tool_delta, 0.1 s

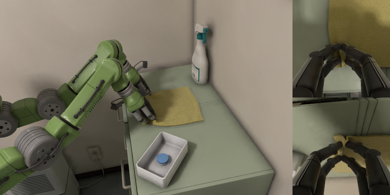R -53 567 639, 42 91 5, -11 -1 99, 3, tips 18 -3 147, 18 16 147, -18 6 148, -18 -7 148. L -71 567 799, 43 90 4, 11 -1 -99, 0, tips 18 5 148, 18 -7 149, -18 -7 147, -18 16 147. Camera 556, -7 59 80, 99 11 0

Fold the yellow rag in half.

R502500505500500500497t500519490i500474487m500474483r500526484 L498500506500499500500t500491496i500512494m500506497r500493497
